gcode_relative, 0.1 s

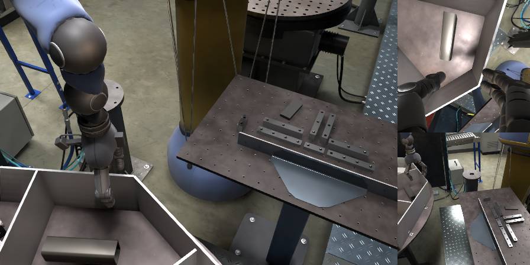R 728 -575 211, -1 1 -100, -97 25 1, 80, tips 0 -52 177, 15 50 178, -15 50 178. Camera 1280 -555 904, -66 23 -72, 32 95 1

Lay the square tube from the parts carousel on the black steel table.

G91 G1 X8.9 Y-20.4 Z-5.6 A0.0 B0.0 C-1.4 S80.5
